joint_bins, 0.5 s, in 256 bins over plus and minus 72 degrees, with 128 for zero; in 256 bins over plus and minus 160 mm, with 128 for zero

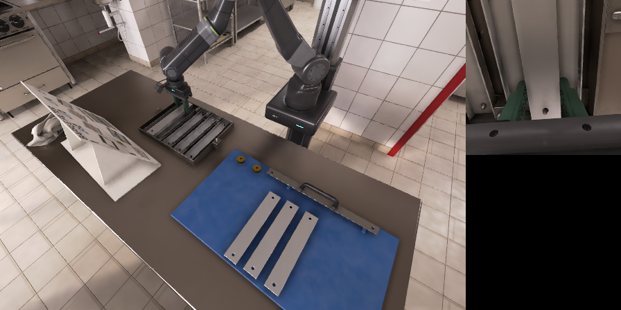R joints 41 48 78 0 54 -41, 429 -413 907, 0 0 -100, -1 -100 0, 39. Torso joints 480. Base. Camera 923 223 1510, -51 -37 -78, -57 82 -2

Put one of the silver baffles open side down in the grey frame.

128 127 128 128 128 128 126 128 128 128 128
